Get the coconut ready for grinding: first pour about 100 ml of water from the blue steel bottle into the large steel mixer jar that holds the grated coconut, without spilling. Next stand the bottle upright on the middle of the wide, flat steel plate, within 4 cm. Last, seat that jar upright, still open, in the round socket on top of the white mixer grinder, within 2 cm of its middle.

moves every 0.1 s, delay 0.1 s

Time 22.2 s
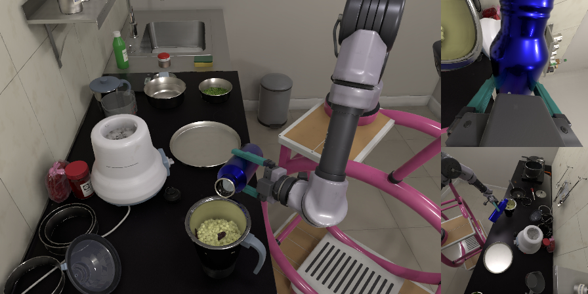C541 R505653408425519564510409540070e574563418

hold
hold
hold
hold
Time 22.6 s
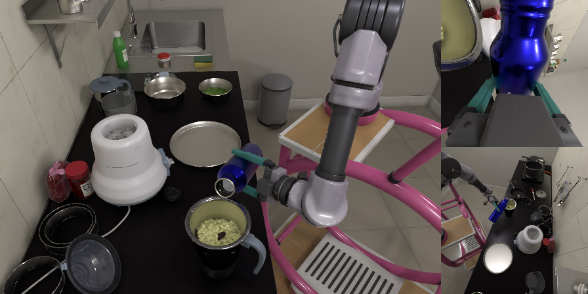C541 R505653408425519564510409540070e574563418

hold
hold
hold
hold
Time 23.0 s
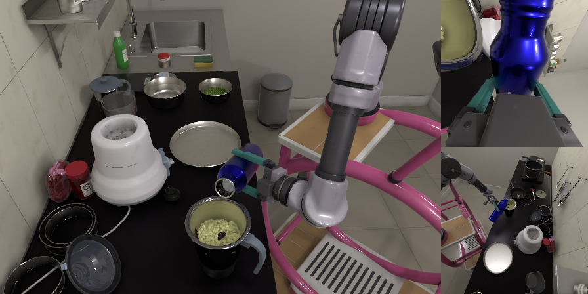C541 R505653408425519564510409540070e574563418

hold
hold
hold
R503496505495500502500
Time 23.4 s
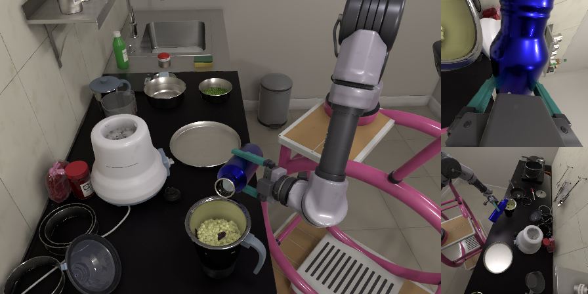C541 R505653408425519564510409540070e574563418

R504494511488500505500
R503494516483500506500
R501495520481500507500
R497496526481500507500
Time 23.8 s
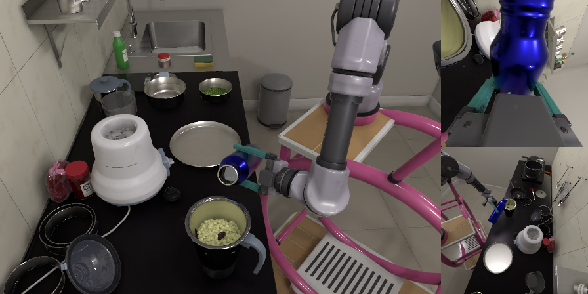C541 R506652412424525560516418554070e573557424

R492498532481500507500
R488500537480501507500
R486502541480501507500
R485503545481501507500
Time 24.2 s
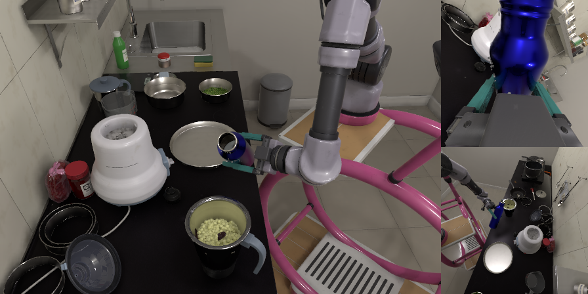C541 R502651428420534549525444579070e566546440

R484505548481502507500
R483507553482505507500
R483508558484507507500
R482508558487508507500
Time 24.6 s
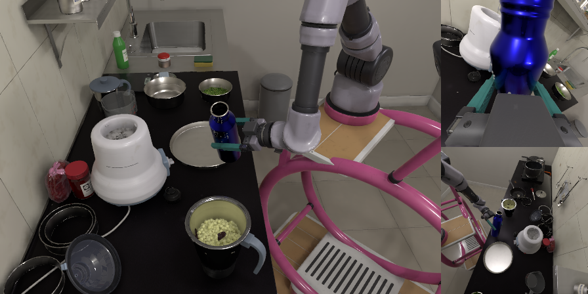C541 R495654447418538543532469589070e560543450

R482508557489509506500
R482508557490510505500
R483509559491511505500
R483511556492511505500
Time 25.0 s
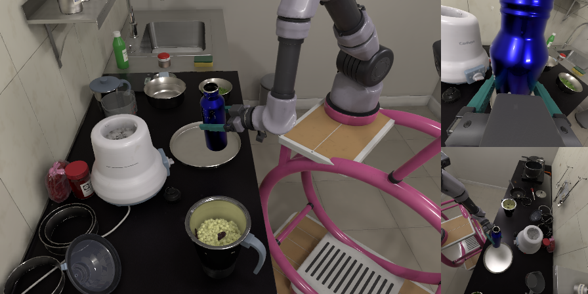C541 R487658473420539546546489588070e551543462

R485514550492509504500
R490521533494506503500
R495527517497504502500
R498525504
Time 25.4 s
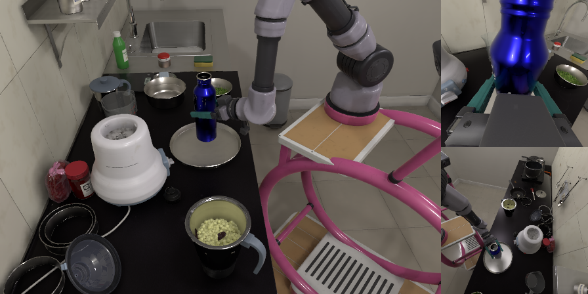C541 R480668495424539552558503582070e537552471

R500519500
R502514499
R502511499
R502506499
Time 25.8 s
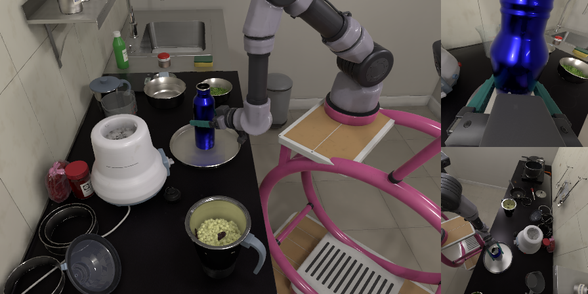C541 R479677496425539553559504581070e532559469

hold
hold
R502501499499500500514
hold
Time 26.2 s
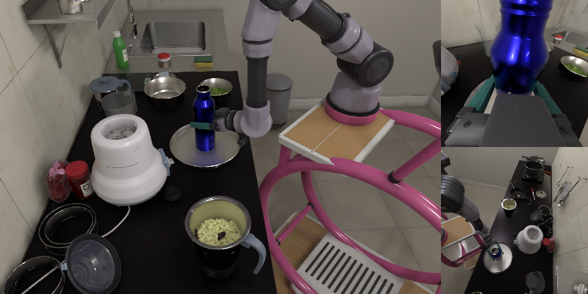C541 R479677496425539553559504581070e531559469

hold
R501501499
hold
hold
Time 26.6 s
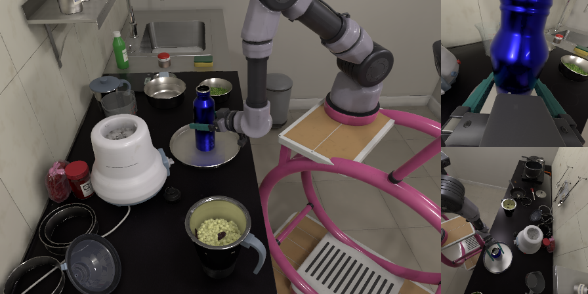C541 R479678495425539553559504581080e531559469

R505497497
R511493492
R520488485
R528484479
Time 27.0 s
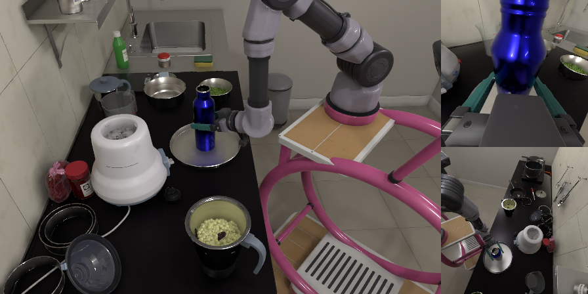C541 R481677494425540552559504581080e532558468

R532482474
R533482471500500499500
R531482463499499497500
R527480453497499495500
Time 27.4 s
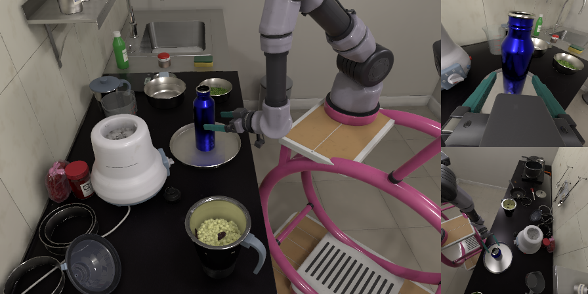C541 R494670483425540552558504581080e541552463

R523479444495500493500
R520478439494500492500
R520479437493499491500
R520479437493498491500
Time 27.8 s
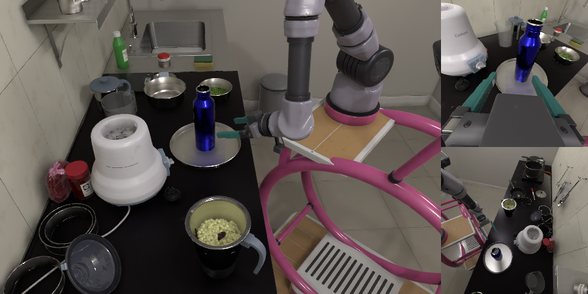C541 R505660457429552547558504582080e556540462

R519480437494498492500
R518481436494499492500
R517483435495499492500
R516485434495498493500
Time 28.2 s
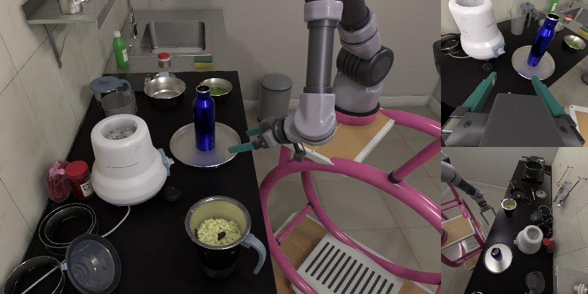C541 R513652430435565540556505583080e562537459

R516487432496498495500
R517490432496498496500
R518494433497498496500
R517497434498498497500
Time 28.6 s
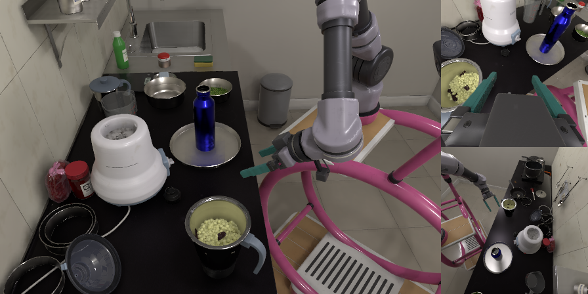C541 R520647400440572535554505584080e563543447

R518499434498498498500
R519499434499498499500
R519502435499498499500
R518507436499497499500
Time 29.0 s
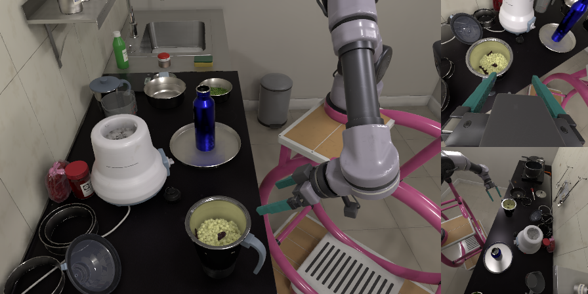C541 R528647371442575532552504585080e568555429

R509517449
R497530471499498500500e496533476
R488534491e487525489
R488528502
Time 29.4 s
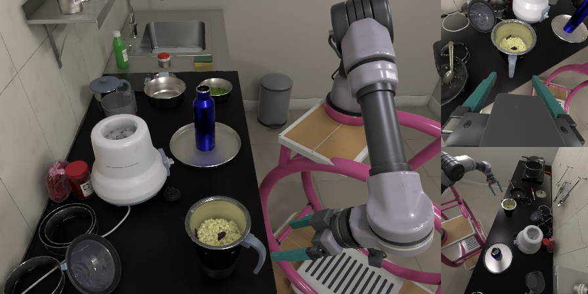C541 R530655353442576531551504586080e569567418

R493517504
hold
hold
R501499501
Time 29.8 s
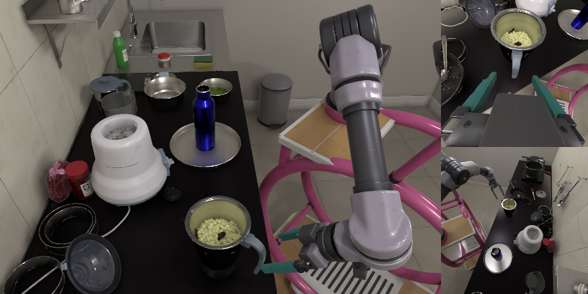C541 R527663354442576530550505586080e566571417

hold
R497503503500500500465
R491510507
R485517510
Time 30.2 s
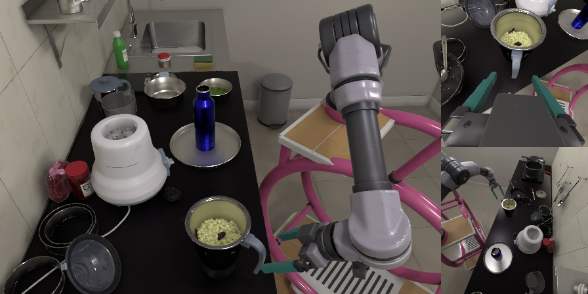C541 R526664354442576530550505586080e565571417

R483521511
R482523512
R482524512
R483522511
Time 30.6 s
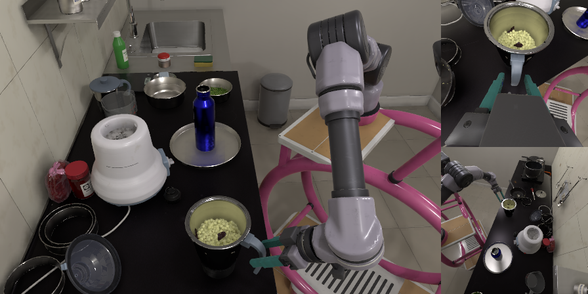C541 R519673359442576530550505586045e560575418

R486519510
R489514508
R491510507e490506504
R495506504
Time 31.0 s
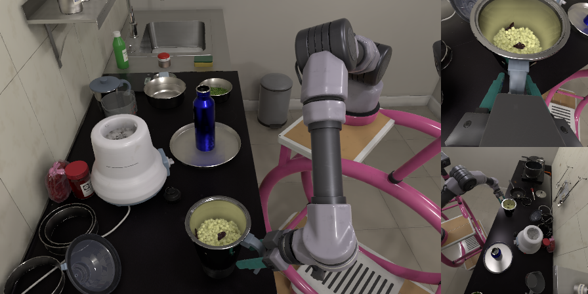C541 R512682363442576530550505586045e555579419

R498502502
hold
hold
hold
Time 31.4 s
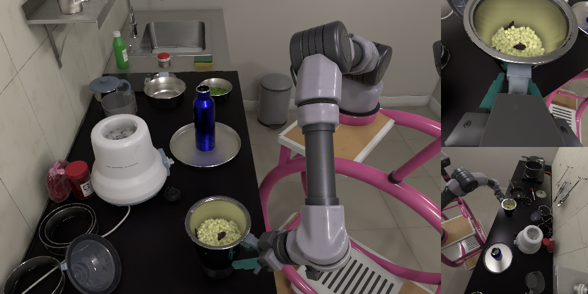C541 R510684364442576530550505586045e553580420

R501499501500500500460
R501499501500500500460
R501499500500500500460
hold
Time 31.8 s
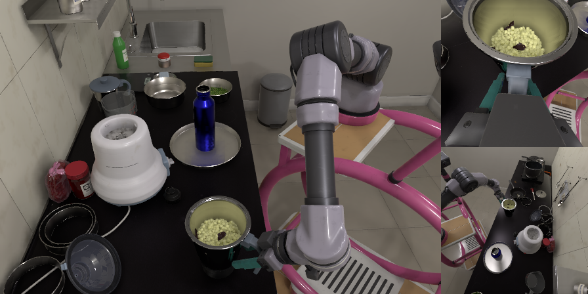C541 R510684364442576530550505586045e553580420

R501499500500500500464
hold
hold
hold
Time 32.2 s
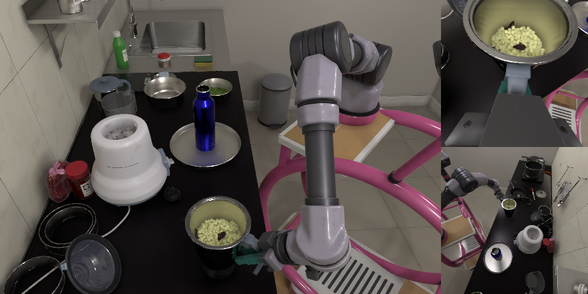C541 R510684364442576530550505586018e553580420

R501494501
R502487502
R502478501
R500469501
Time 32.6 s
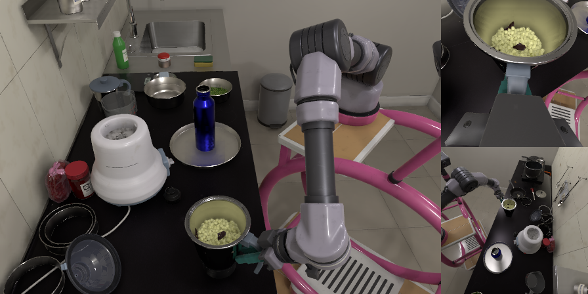C541 R510681364443577529550504587018e553577422

R501465499501500503500
R501470499
R501479500
hold
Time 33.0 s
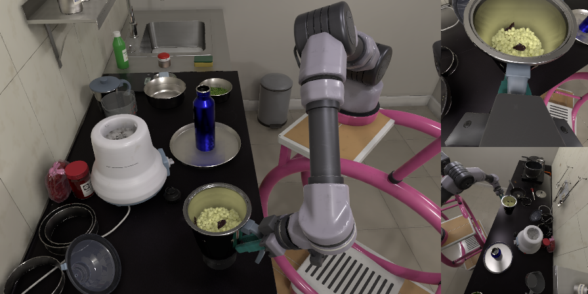C541 R510670364443577529550505586018e555571424

hold
hold
R501496500
R501496500501500503500
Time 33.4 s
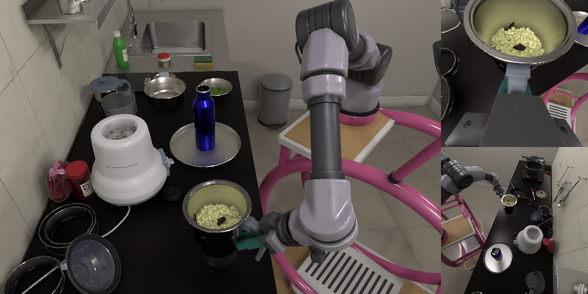C541 R510669364443577529550505586018e556570424

hold
R502496501502500503500
hold
hold
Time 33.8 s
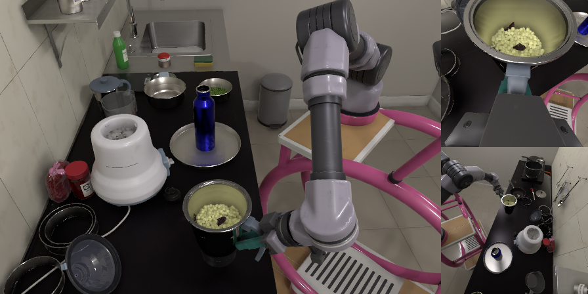C541 R510669364442576529550505586018e556570424

hold
hold
hold
hold
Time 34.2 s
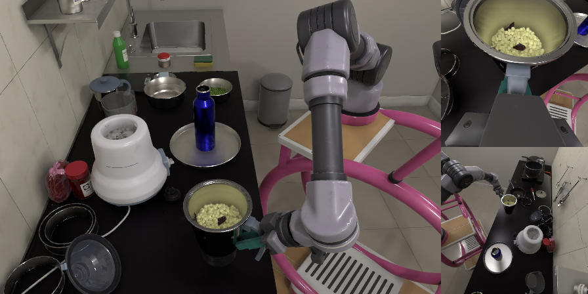C541 R510669364442576529550505586018e556570424

hold
hold
hold
R500486502
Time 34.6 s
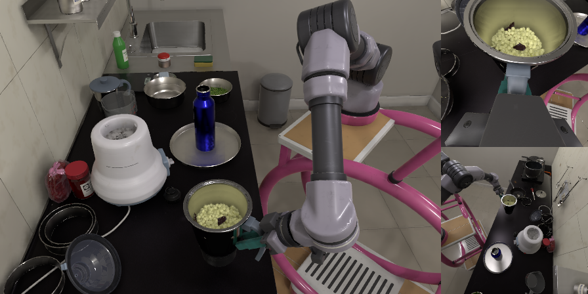C541 R510669364442576529550505586018e556570424

R498475503
R496464504e502483512
R494457506e503479515
R493449507e508474516
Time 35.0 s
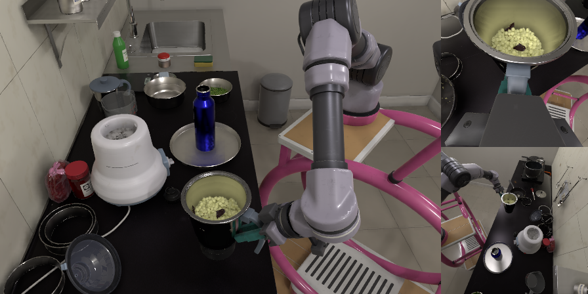C541 R509660365442576529550505586018e556566427

R494443507501499503500e512472517
R492441510e512472519
R489442513e511474520
R484444516e510476520
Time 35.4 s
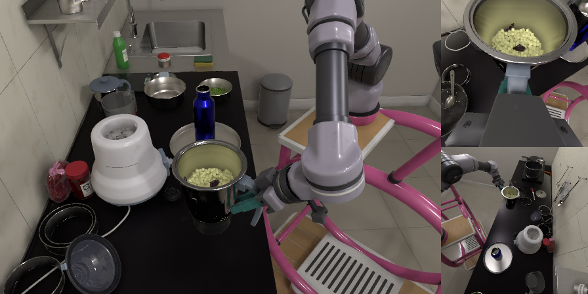C541 R505635369441576529549505587018e560552438

R482448519e508478521
R477453524501500501500e505480523
R473459527e502482524
R468465533e499484526
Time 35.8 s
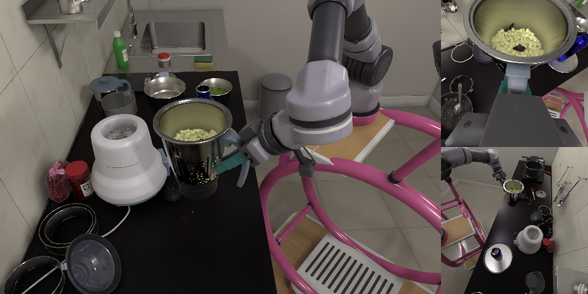C541 R497617377442576528549505587018e562545445

R466473537501500502500e498486527
R464483540501500501500e495489527
R464491540501500501500e493492525
R462496539501500501500e491496522
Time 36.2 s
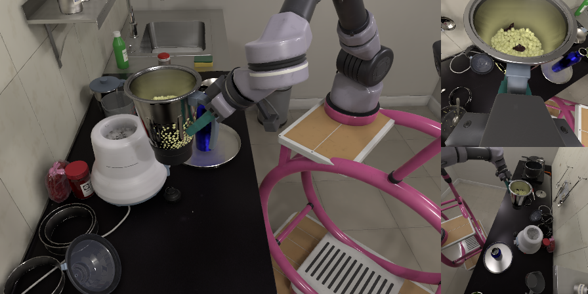C541 R480607394443578527548505587018e558539460

R461498538500500501500e489499520
R461498538500500501500e489500518
R463498537501501501500e489501517
R465499536501501501500e488503516
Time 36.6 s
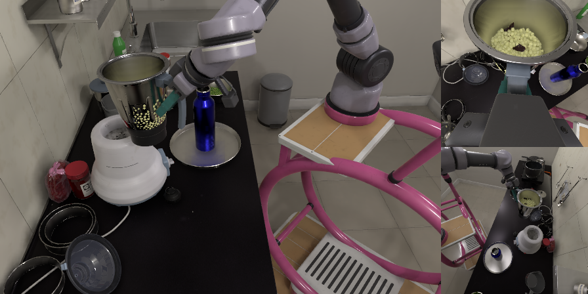C541 R464607409444579526548505588018e554539468

R466502536500500500500e488504516
R470502532499500500500e489504515
R474501528499500499500e489505512
R478501523499500499500e488506510
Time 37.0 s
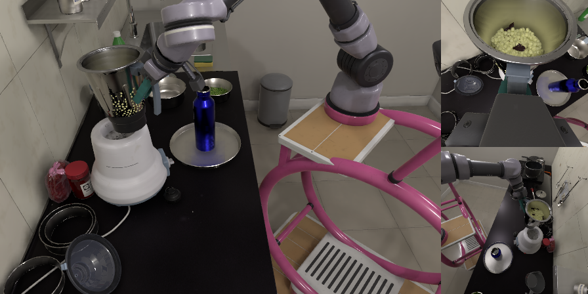C541 R449610424447581524549506587018e548541476

R480504520499501499500e488507509
R486507514499500500500e491506506
R492509508e494504503
R498504504e498502500
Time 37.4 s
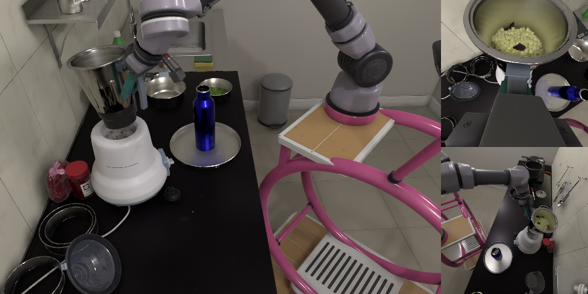C541 R439613433451584521549506587018e542544480

Re501500498
hold
hold
hold
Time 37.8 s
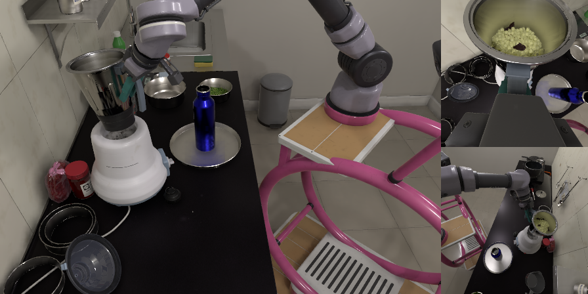C541 R438615434451584521549506587018e541545481

hold
hold
R502495500
hold
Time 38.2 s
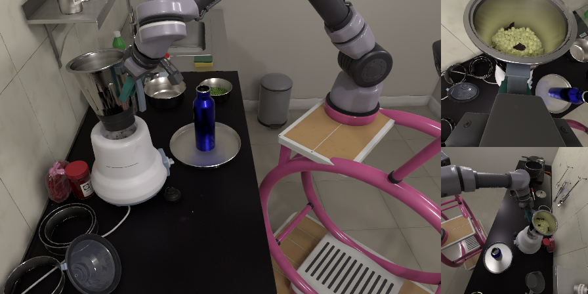C541 R438615434451584521549506587018e541545481

hold
hold
hold
hold
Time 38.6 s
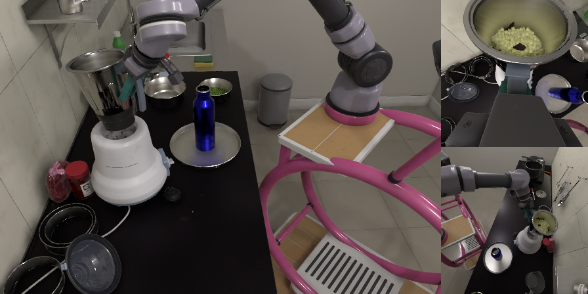C541 R439615434451584521549506587018e542545481

hold
hold
hold
hold
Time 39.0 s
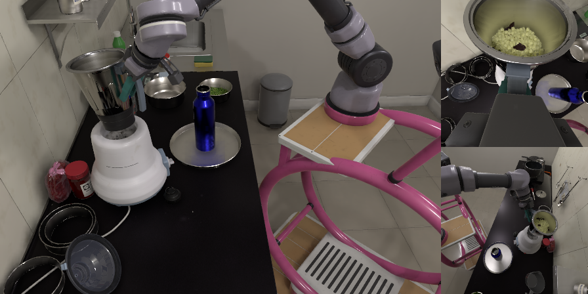C541 R439615434451584521549506587018e542545481

hold
hold
hold
R501501501500500501500
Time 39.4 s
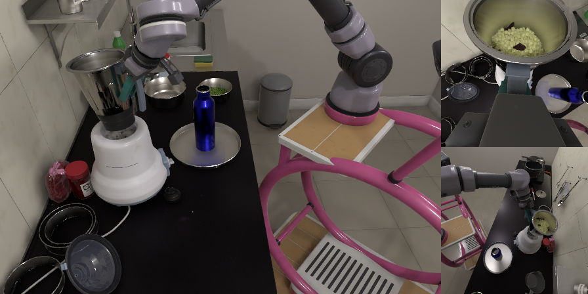C541 R439615434451584521549506587018e542545481

R500507502
R499510502
R500508502
R499505502
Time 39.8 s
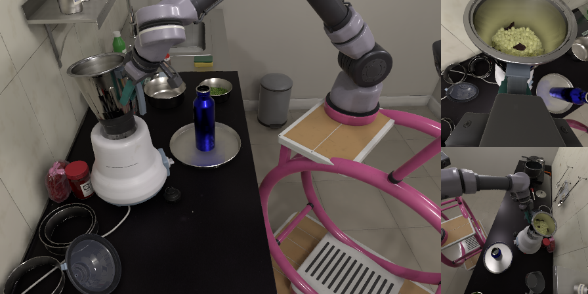C541 R438619434452585520549507587018e540546481

R497502503
R495499503
R496498504
R499499502502500504500
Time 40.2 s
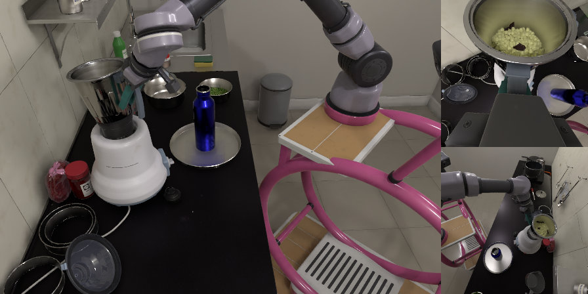C541 R436622435452585520549507587018e539547482

R503501499503500506500
R504502498504500507500
R505503498503500507500
R506503497504500508500
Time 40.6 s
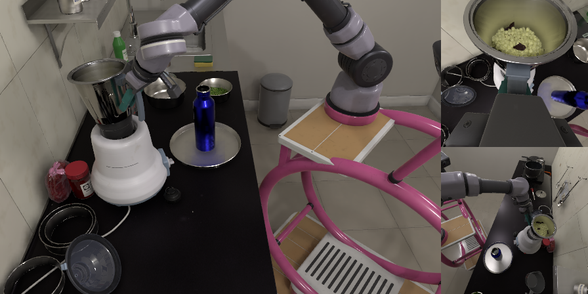C541 R437624435448583523549507587018e539547480

R506504497504500507500
R506504497503500506500
R505505498502500505500
R504508499502499503500
